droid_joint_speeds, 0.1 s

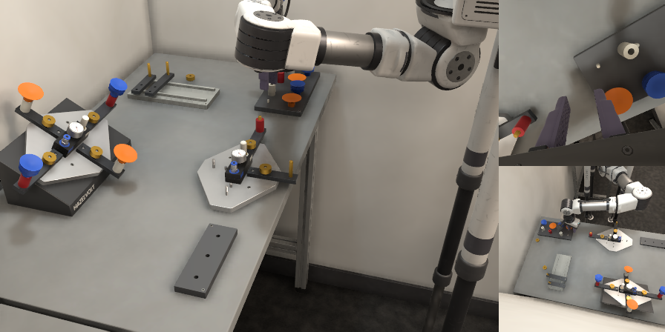R joints -37 101 90 120 -100 -85 115, 627 -163 951, -1 0 -100, -28 -96 0, 32. Torso joints 652. Base. Camera 289 1085 1573, 25 -79 -56, -96 -29 -1

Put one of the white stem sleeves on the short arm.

[0.56, -0.02, 0.11, -0.34, 0.03, -0.02, -0.34, 0.71, 0.005, 0.000, 0.000, 0.00]
